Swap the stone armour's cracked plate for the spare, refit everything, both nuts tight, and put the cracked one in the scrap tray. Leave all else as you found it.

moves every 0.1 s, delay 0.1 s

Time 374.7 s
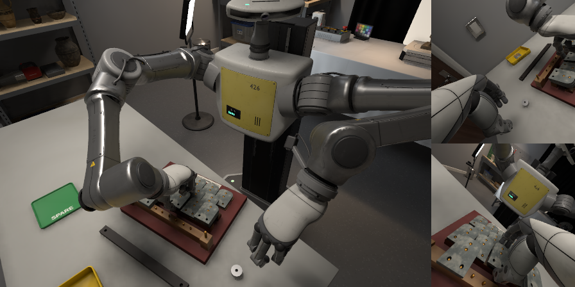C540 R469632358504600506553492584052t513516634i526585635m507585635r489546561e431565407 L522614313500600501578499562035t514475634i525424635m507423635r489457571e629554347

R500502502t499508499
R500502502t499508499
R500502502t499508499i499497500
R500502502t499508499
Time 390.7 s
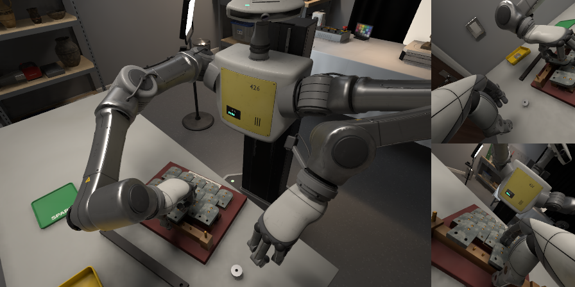C540 R469632347505600508554490584068t512509634i526592635m507594635r489544571e441573400 L522614313500600501578499562035t514475634i525424635m507423635r489457571e629554347

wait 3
Rm501501500
hold
hold
R499494502499500500500
R499489502i500499500m499498500
R498484503t500501500m499499500
R498484503t500506500i499497500m499497500r500500498
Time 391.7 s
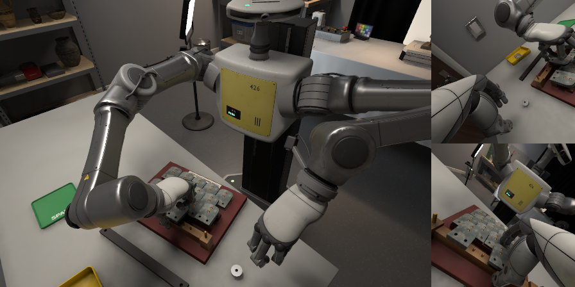C540 R469629347505600507554491584068t512509634i526592635m507593635r489544571e441571401 L522614313500600501578499562035t514475634i525424635m507423635r489457571e629554347

R499489503t500502500i500499500m500498500r499500500
Rt500502500i500498500m500498500r499500500
Rt500499500i500501500r500500501
Rt500500499i500498500m500498500
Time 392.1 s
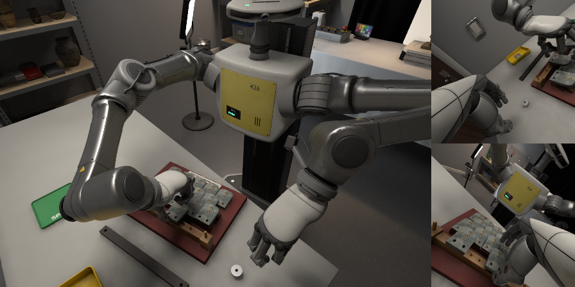C540 R468626347505600507554491584062t512512634i526590635m507590635r489544571e441569401 L522614313500600501578499562035t514475634i525424635m507423635r489457571e629554347

R500499502t500501500i500499500m500499500
Rt500506500i500496500m500497500r500500498
Rt500501500i500499500m500499500r500500501
Rt500505500i500497500m500497500r500500499
R499499502t500501500i500499500r500500501
Rm500499500
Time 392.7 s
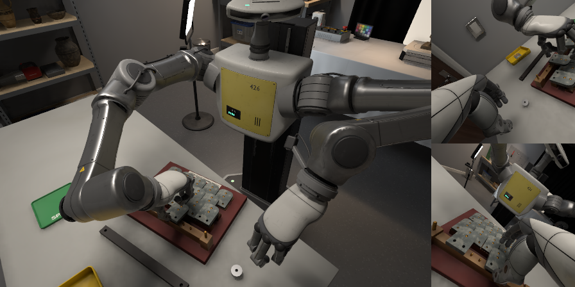C540 R468625347505600507554491584054t513516634i526586635m506587636r489544571e441569401 L522614313500600501578499562035t514475634i525424635m507423635r489457571e629554347

Rt500506499i500496499m500496499r500500499
Rt500502500i500497500m500497500r500500501
Rt500502500i500499500m500498500r500500501
Rt500505499i500497500m500497499r500500498
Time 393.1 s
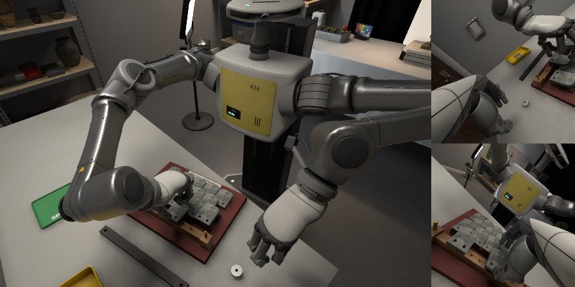C540 R468625347505600507554491584047t514520634i526584635m506584635r489544571e441569401 L522614313500600501578499562035t514475634i525424635m507423635r489457571e629554347

Rt499500500i500499500m500499500r501500500
Rt500504500i500498500m500498500r500500499
R500500502t500497501i500500501m500500501r500500502
R500501503
R500502503r500500501
R500502502
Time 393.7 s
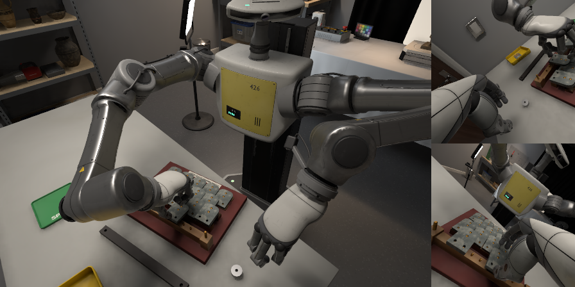C540 R468626348505600507554491584046t513520634i526582636m506582636r489543572e440569401 L522614313500600501578499562035t514475634i525424635m507423635r489457571e629554347

R500502502
R500502501
hold
R500500502
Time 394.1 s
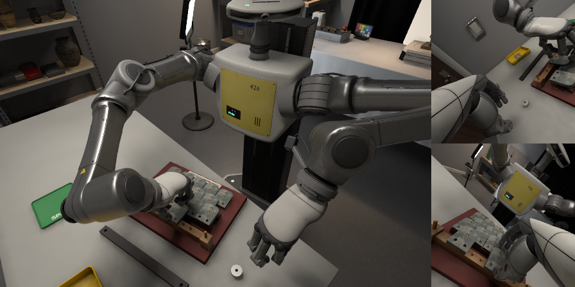C540 R468627347505600507554491584047t513519634i526582636m506582636r489543572e440570401 L522614313500600501578499562035t514475634i525424635m507423635r489457571e629554347

hold
hold
hold
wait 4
R511496500499499501500
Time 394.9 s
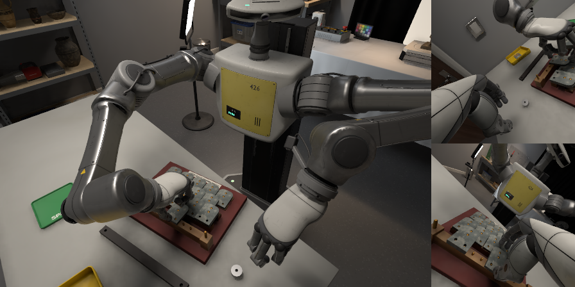C540 R468627347505600507554491584047t513519634i526582636m506582636r489543572e440570401 L522614313500600501578499562035t514475634i525424635m507423635r489457571e629554347

R524493498
R534493497499499501500t499496500i500504500m500504500
R536497497499500501500t500499500i500501500m500501500e522498492
R535502498498500501500t500497500i500503500m500503500
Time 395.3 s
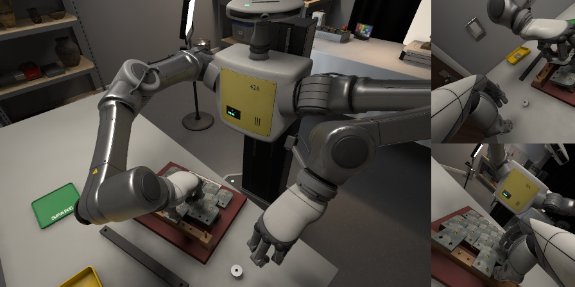C540 R478625346504600506553493585051t513517634i526584636m506584636r489543572e447568398 L522614313500600501578499562035t514475634i525424635m507423635r489457571e629554347

R530506500t499495500i500505500m500505500
R518504501
hold
hold
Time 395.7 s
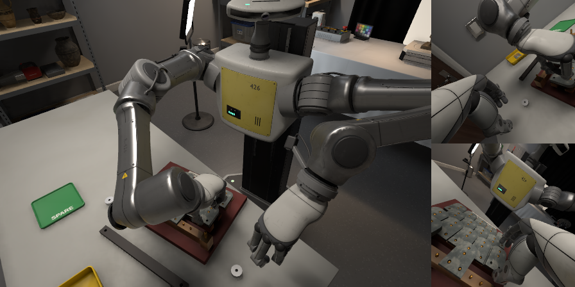C540 R488627345503600505553494585060t512513634i526589636m507589636r489543572e451568397 L522614313500600501578499562035t514475634i525424635m507423635r489457571e629554347

R500499502
hold
hold
hold
hold
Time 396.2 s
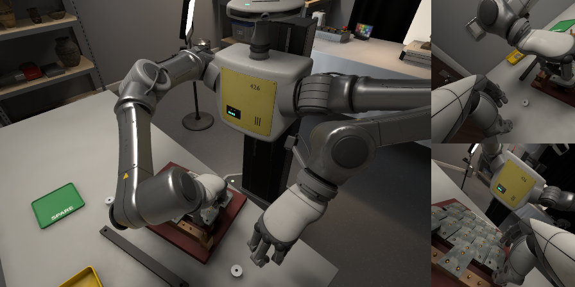C540 R488627345503600505553494585061t512512634i526589636m507590636r489543572e451568397 L522614313500600501578499562035t514475634i525424635m507423635r489457571e629554347

hold
R499502502
R498505503501500499500
R498507503
R499507503
R500505503
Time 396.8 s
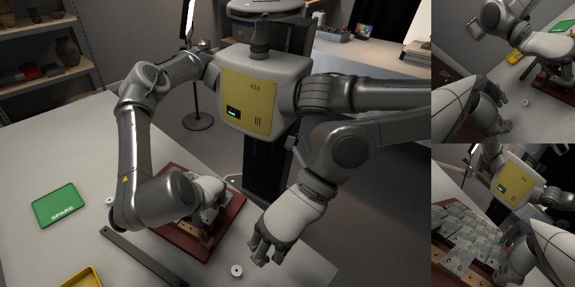C540 R488629345504600506553493585061t512512634i526589636m507590636r489543572e451570397 L522614313500600501578499562035t514475634i525424635m507423635r489457571e629554347

R500503502
R500502502
R500503502
hold
